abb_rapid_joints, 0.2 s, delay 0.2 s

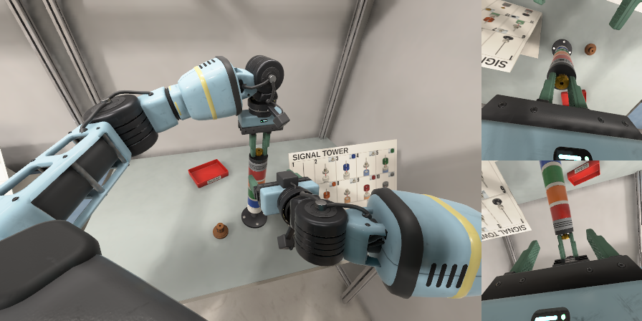R joints 106 14 -100 116 14 -64 90, 484 115 302, 76 56 -34, -59 80 -1, 90. L joints 109 27 -80 73 -90 102 -96, 569 181 310, 0 0 -100, -61 79 0, 24. Torso joints 485. Base. Head 25 37. Camera 134 36 622, 72 34 -61, 42 -91 0
T_ROB_R: MoveAbsJ [105.7,13.8,-100.1,115.6,14.0,-64.2,90.2], vmax, fine, tool0;
T_ROB_R: g_MoveTo 89.7;
T_ROB_L: MoveAbsJ [109.0,27.2,-80.1,73.2,-90.1,101.9,-95.9], vmax, fine, tool0;
T_ROB_L: g_MoveTo 24.0;
Set_torso [485.4];
Set_base [0.0,0.0,0.0];
Set_head [24.9,37.2];

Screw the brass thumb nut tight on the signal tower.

T_ROB_R: MoveAbsJ [106.0,13.7,-99.9,115.8,14.2,-64.5,90.2], vmax, fine, tool0;
T_ROB_L: MoveAbsJ [109.9,27.5,-81.1,73.3,-89.0,101.5,-144.4], vmax, fine, tool0;
T_ROB_L: g_MoveTo 0.0;
Set_torso [484.3];
Set_base [0.1,-0.1,0.0];
Set_head [24.7,37.3];
